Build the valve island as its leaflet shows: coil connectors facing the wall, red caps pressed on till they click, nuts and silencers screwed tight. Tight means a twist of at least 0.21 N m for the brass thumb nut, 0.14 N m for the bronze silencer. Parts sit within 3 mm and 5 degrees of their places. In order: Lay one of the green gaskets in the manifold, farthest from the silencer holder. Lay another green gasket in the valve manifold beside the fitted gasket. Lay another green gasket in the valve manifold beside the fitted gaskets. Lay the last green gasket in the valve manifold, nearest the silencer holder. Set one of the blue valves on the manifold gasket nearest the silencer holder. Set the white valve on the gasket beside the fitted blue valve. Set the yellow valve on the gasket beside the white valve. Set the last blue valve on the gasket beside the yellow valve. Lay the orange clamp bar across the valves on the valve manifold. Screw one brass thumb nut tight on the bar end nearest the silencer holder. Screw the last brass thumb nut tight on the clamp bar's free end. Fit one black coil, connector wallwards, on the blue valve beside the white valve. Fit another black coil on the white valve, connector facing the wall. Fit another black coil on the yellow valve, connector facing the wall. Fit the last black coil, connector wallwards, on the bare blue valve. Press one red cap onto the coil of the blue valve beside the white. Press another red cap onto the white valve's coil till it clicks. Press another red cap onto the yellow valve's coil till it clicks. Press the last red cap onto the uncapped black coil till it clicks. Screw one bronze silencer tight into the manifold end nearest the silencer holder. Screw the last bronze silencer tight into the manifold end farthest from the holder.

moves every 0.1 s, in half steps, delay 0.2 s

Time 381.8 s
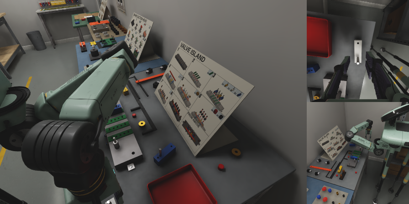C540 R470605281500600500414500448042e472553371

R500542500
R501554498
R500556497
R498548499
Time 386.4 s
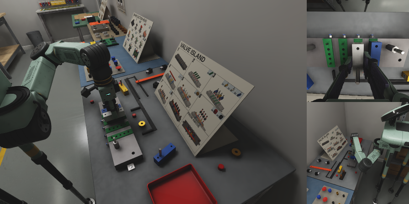C540 R455609368501600500460500592026e380564416

R497504497
R497510497
R498512499
R500514500
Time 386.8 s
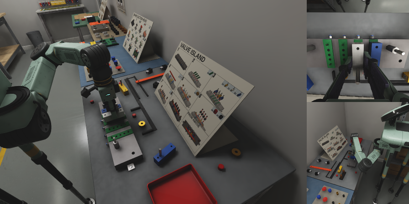C540 R454610367500600500460500592026e380565416

R502512501
R500508500
R500504500
R499502502
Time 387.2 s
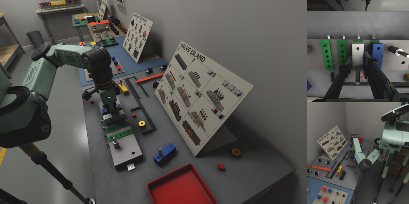C540 R454612367500600500460500592026e380566417

hold
R500500500
hold
R500500500500500500510
R500500500500500500507
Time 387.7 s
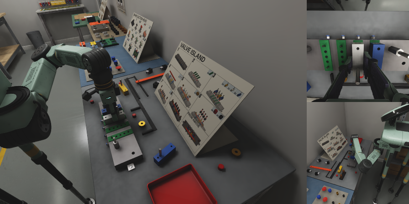C540 R454613367500600500460500592026e380567417

hold
hold
hold
hold
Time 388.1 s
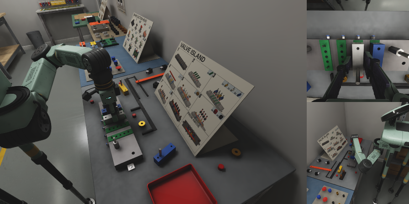C540 R454613367500600500460500592033e380567417

R500478500
R500454500
R500434500
R500428503500496500509
R500432524499478502500e485462487
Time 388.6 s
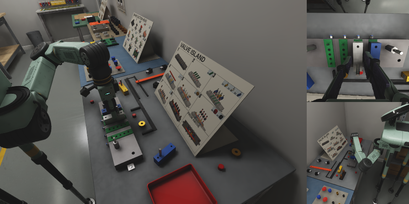C540 R454604367500600500460500592033e380563416

R501448551499458502500e466464481
R501468581500436500500e453472478
R502488598500424500500e452482479
R503496606500420500500e457480479
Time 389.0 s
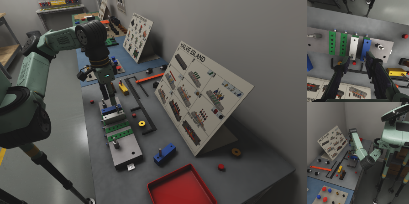C540 R454593378500600499435501576042e374556412

R503500612502418501500
R503502609502420501500
R503504609503416500500
R502508610503416500500
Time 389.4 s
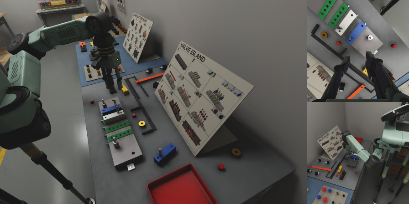C540 R455592403500600498402500519042e368552409

R501518605503418500500
R502534589503426500500e503490497
R503546572503436500500e503496500
R503548545503458500500
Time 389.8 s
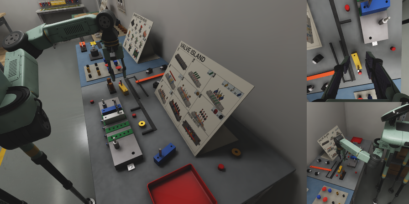C540 R455596422500600499405499468042e367549407

R501542520503482500500
R500526506
R500510500501500498500
hold
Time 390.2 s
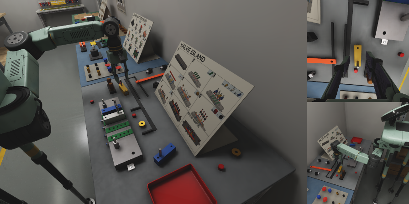C540 R455604429500600500413500450042e368551408

hold
R502520501
R502542501
R500556500
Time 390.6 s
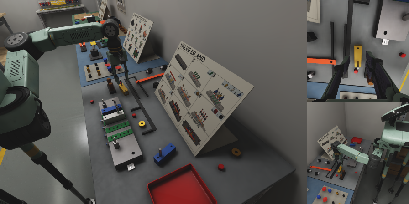C540 R455606429500600500413500450042e367552408

R500556500
R500546500
R500536500
R500524500
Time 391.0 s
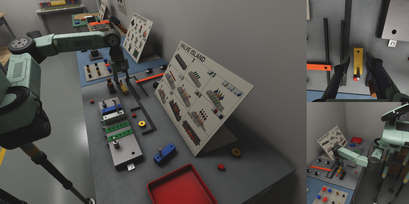C540 R455618429500600500413500450042e367557410

R498516499
R498508499
R500502500
hold
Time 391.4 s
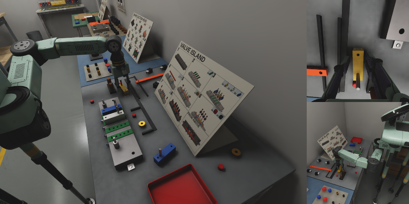C540 R455621428500600500413500450042e366559411

R502500501500500500481
hold
R500500500
hold
hold
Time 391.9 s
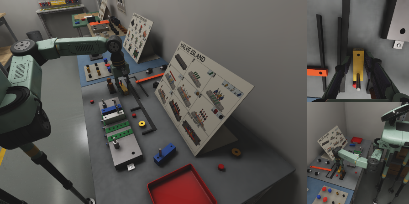C540 R455621429500600500413500450031e367559411

hold
hold
R500500500500500500495
hold
hold
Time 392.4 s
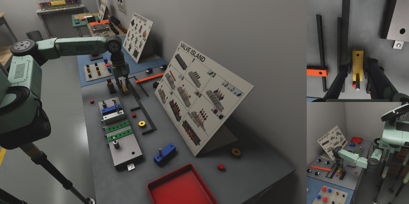C540 R455621429500600500413500450026e366559411

hold
hold
R501472498500504500500
R500440497500510500500
R498412490502526501500
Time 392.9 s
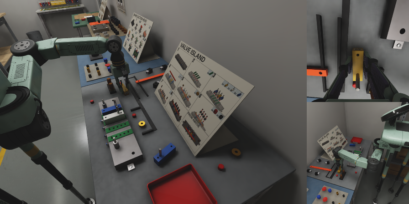C540 R455621429500600500413500450026e367558410

R500394482502542501500
R501392469500548500500
R501396456499550502500
R500408439499550502500e511480494
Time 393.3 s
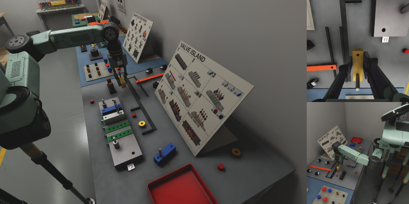C540 R455599425501600501403501475026e367551408

R501422423499550502500e511490499
R501438408500550500500e511490499
R500456399500550500500e514494502
R500474388499550502500e514492502
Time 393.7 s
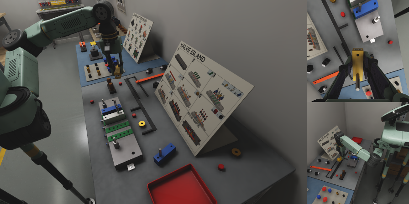C540 R455583412500600501400500508026e369547407

R500490388499548502500e519492503
R501504387499550502500e525498508
R500516388499550502500e533504513
R501530389497550500500e539508516
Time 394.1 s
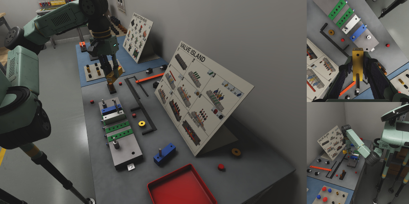C540 R455578388500600501410500543026e373546408

R502544398497550500500e545514518
R501564411497550500500e550526522
R499582425497550500500e548536524
R501590448497546500500
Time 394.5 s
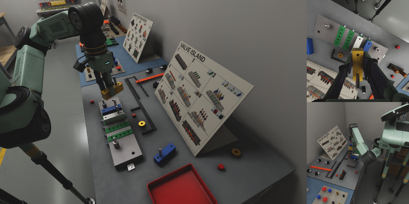C540 R456585366500600501432499573026e382548411

R499586467498540499500
R500568484498524499500
R501550493500510500500
R500526497500504500500
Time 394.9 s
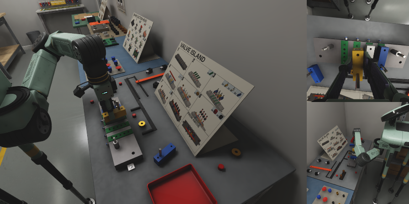C540 R456604356500600500458500591026e389558416

hold
hold
R500500500
hold
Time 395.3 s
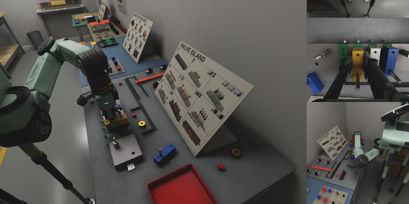C540 R456609356500600500460500592026e390560417

R498502499
R498502499
R498508499
R498514499
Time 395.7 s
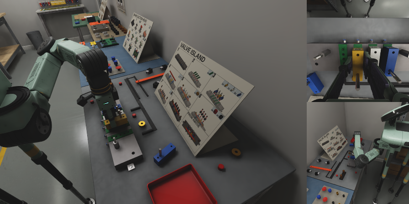C540 R455609355500600500460500592026e390560417

R500514500
R500512500
R500508500
R500506500
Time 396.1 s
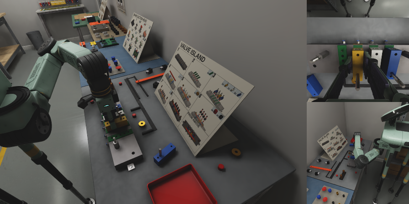C540 R455612355500600500460500592026e390561417

hold
hold
R500502500500500500510
R500502500500500500507
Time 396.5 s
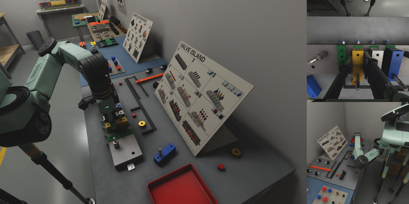C540 R455613355500600500460500592026e390562417

hold
hold
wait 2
R500474500e497482495
R500448500
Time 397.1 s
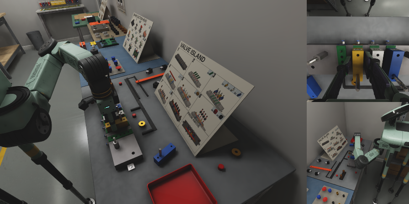C540 R455613355500600500460500592033e390562417

R500430500
R501424498499500502509
R518426489499496502500
R538434478500492500500e543440479
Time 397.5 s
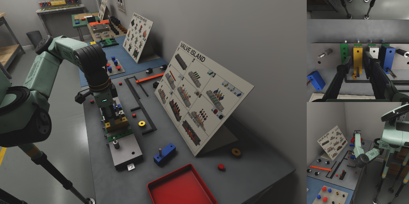C540 R455601355500600500460500592033e390556415

R564454463502488501500
R582474452500486500500e600456476
R593488446500486500500e623484480
R596498445500486500500e630506479
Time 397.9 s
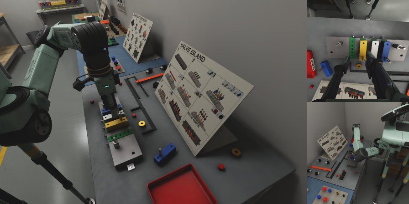C540 R465589350499600500454500589042e405544410

R595504443500484500500e623506469
R594510444500484497500e617520467
R593518446500484497500e605518462
R589532447500486497500
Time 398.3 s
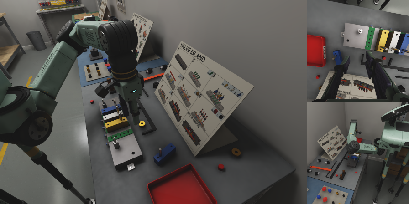C540 R488589337499600500443499582042e431545404

R572548457500486497500
R555558468500488497500
R531556482500492497500
R515548492
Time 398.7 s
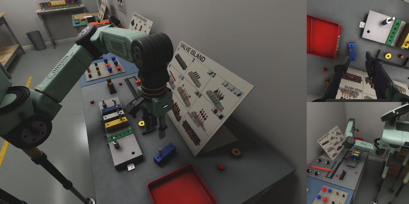C540 R502596328499600500436499577042e447548397

R504528498
hold
R500502500
hold
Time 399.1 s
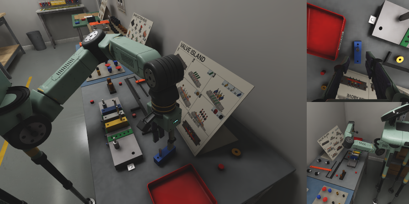C540 R506604327500600500434500575042e449550397

hold
hold
R498520499
R498542499
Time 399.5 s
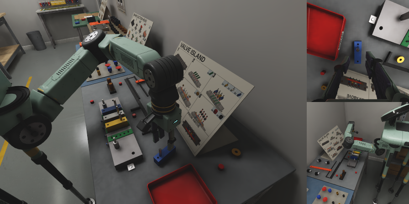C540 R506604326500600500434500575042e449550397

R500556500
R500558500
R500550500
R500536500
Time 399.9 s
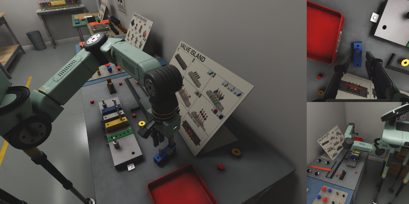C540 R505613326500600500434500575042e450555398

R498524499
R498516499
R500508500
hold
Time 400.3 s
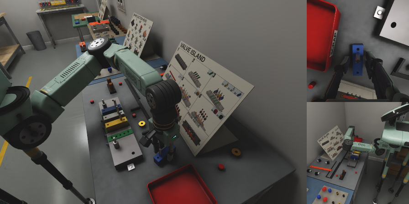C540 R505621326500600500434500575042e451558398

hold
R500500500500500500481
hold
hold
hold
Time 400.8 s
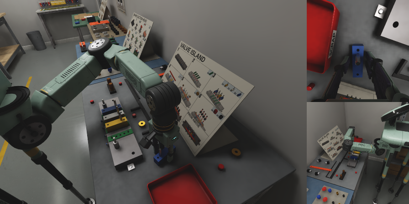C540 R505622326500600500434500575041e451558398

hold
hold
hold
R500500500500500500495
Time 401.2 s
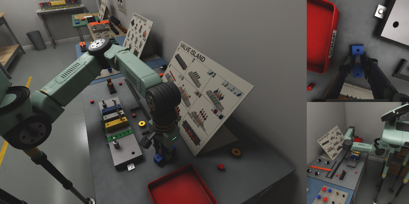C540 R505622326500600500434500575026e451558398

hold
hold
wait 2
R499474502500492500500
R495450503500478500500
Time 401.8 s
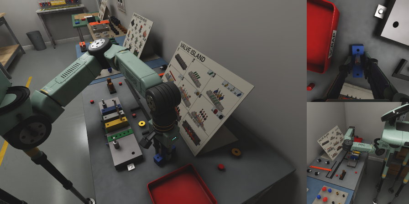C540 R505622326500600500434500575026e451558398

R486440507500448500500e485480502
R478444510500422500500e478482507
R471454515499410502500e474492514
R463460518499408502500e467488516
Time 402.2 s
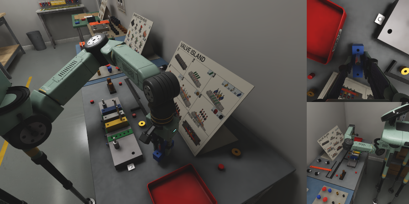C540 R503612327500600500416500554026e447553399

R456468523500408503500e459486520
R452476524502406501500e456492523
R448484526500406500500e448488523
R446490525500408500500e448498526
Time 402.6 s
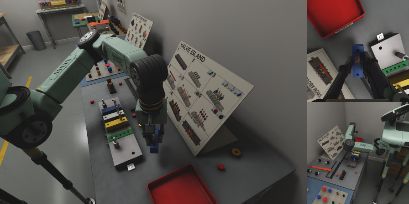C540 R495604331500600500401500489026e439551403

R445494526500406500500e445496523
R448498526500408503500e451506523
R447498528500406503500e442498521
R448500526499408502500e440502520
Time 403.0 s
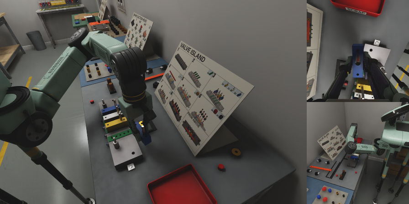C540 R483602337501600500431501428026e427551409

R446502525500408500500e437500517
R449506525500410500500e434496511
R452512524499414502500e441508512
R462516520499426502500e453510512
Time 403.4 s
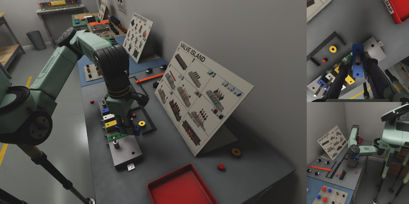C540 R472602342501600500492500400026e412550412

R474526514500450503500
R482530508502474501500
R490520505500490500500
R497506500
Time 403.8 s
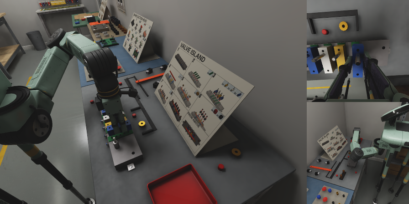C540 R464608346500600500539500408026e404552414

hold
hold
R502500501502500501500
R502504501
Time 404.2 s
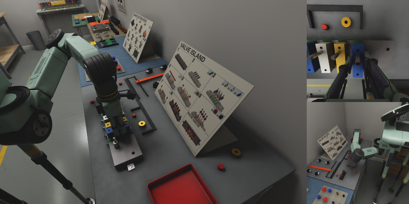C540 R464609346500600500540499408026e404552414

R502510501
R500512500
R500512500
R500512500
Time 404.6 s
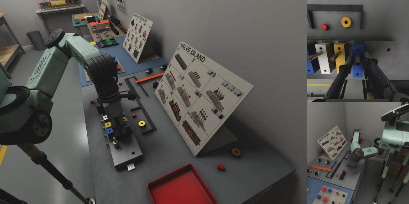C540 R464610347500600500540500408026e404552414

R500510500
R500506500
hold
hold
